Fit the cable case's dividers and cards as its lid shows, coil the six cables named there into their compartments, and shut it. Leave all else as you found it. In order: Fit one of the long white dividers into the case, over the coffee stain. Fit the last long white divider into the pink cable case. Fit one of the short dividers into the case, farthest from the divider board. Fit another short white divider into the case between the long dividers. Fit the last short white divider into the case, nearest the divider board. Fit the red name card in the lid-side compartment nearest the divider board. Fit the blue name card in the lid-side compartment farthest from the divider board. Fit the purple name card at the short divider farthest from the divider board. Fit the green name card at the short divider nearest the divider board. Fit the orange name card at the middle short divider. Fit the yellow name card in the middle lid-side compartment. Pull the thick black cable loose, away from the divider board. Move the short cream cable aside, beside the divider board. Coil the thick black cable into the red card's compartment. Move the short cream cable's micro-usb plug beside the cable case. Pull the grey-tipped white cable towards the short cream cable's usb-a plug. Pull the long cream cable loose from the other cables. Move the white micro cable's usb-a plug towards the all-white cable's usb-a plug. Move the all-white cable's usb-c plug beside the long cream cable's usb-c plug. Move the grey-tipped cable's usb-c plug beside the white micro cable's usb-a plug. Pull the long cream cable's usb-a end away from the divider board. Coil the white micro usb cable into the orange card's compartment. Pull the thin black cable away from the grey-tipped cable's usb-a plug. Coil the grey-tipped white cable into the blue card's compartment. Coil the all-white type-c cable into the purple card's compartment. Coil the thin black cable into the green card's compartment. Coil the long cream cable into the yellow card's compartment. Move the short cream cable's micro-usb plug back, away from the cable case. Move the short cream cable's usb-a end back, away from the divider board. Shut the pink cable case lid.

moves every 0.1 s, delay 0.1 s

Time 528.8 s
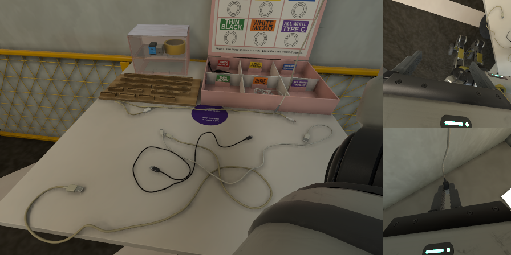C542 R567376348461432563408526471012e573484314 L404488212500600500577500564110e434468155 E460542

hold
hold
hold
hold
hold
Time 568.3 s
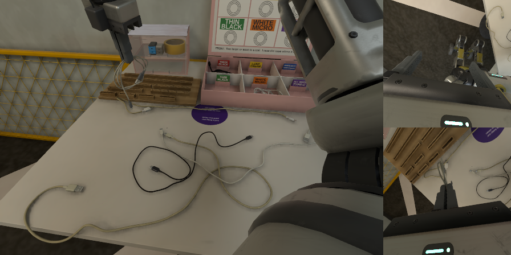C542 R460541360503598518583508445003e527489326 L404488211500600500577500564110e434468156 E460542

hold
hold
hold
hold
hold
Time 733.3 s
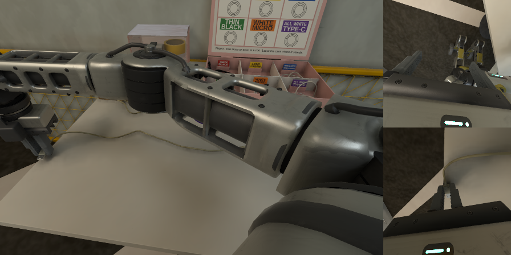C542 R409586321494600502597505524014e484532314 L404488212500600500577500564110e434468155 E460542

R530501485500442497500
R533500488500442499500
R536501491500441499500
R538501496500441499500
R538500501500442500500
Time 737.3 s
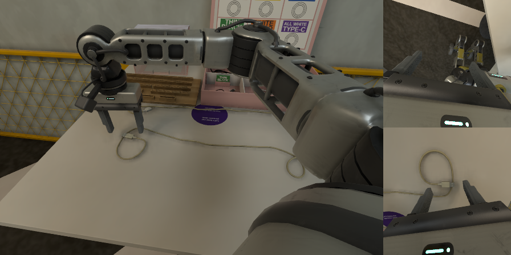C542 R455582338500600500401500512070e527529338 L404488212500600500577500564110e434468155 E460542

R498500501500558500500
R498500501500558500500
R499500501500559500500e499498501
R499500501500559500500
R499499500500558500500
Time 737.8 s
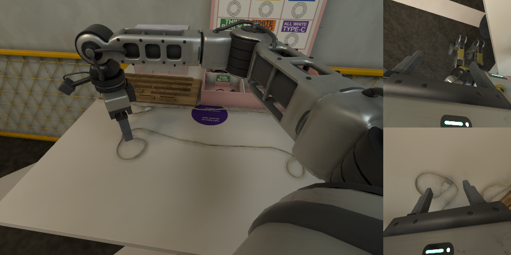C542 R454582339500600500463500593070e527529338 L404488211500600500577500564110e434468155 E460542

R498499500500558500500
R498500501500558500500
R499500501499558500500
R499500501499558500500
R499500501500558500500e499498501
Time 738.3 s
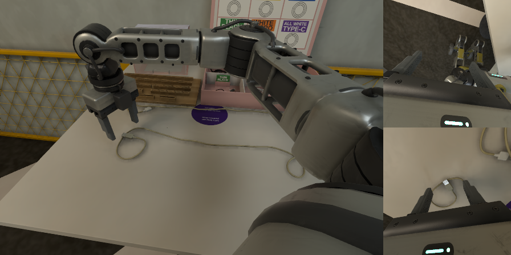C542 R454581339500600500563500578070e526530338 L404488212500600500577500564110e434468156 E460542

R498500501500558500500
R498499500500558500500
R498500500500558500500
R499500501500558500500
R499500501499558500500
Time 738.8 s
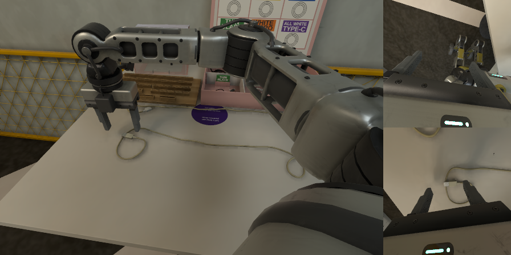C542 R453581339500600500599500483070e525529338 L404488212500600500577500564110e434468156 E460542

R499500501499558500500
R498500500500558500500e498498500
R498500501500555500500
R499499501500535500500
hold
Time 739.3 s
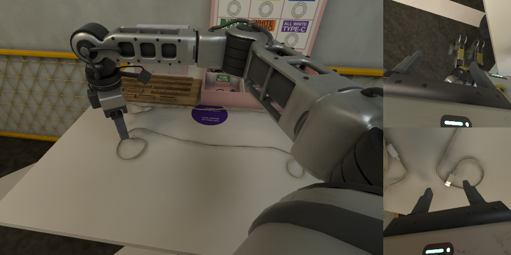C542 R452581340499600500535500406070e524529337 L404488212500600500577500564110e434468156 E460542

R500500500500502500500
hold
hold
R507507501500500500487
R512514502499500499500
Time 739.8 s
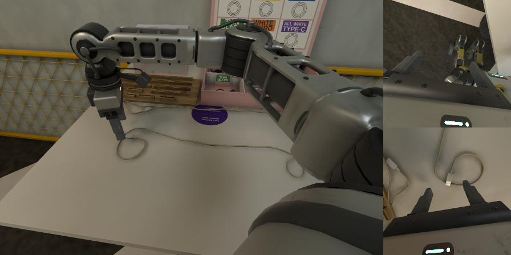C542 R452581340499600500524500403068e524529337 L404488211500600500577500564110e434468155 E460542

R510518502
R504516501
R501510500
R500504500500500500460
R500501500500500500460
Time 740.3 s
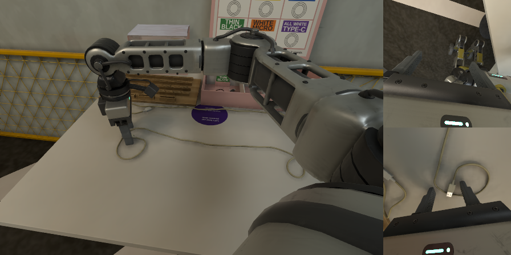C542 R455588341500600499524499403043e527533338 L404488212500600500577500564110e434468155 E460542

R500500499500500500473
hold
hold
R500501501
R498501500500499500500
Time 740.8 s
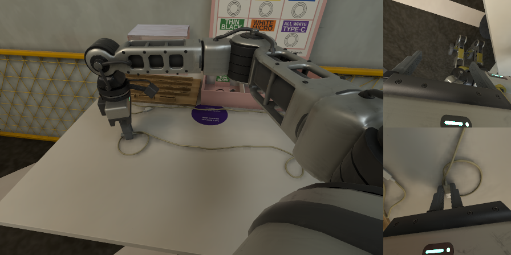C542 R455588340500600500524500403016e527533338 L404488212500600500577500564110e434468156 E460542

R486500499502493501500
R470498498503487503500
R451497497505480504500
R439495495506474505500
R433494494507471506500
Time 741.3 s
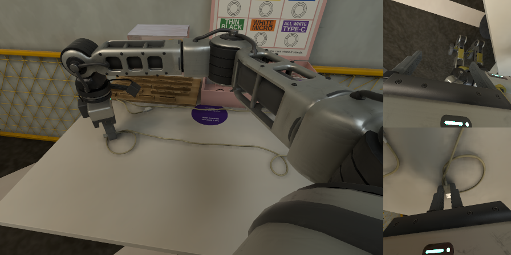C542 R440588339496600504545505411016e518532335 L404488212500600500577500564110e434468155 E460542

R432494494507471507500
R436494493507468506500
R444495491506464504500
R467498487505456498500
R491501484505449493500
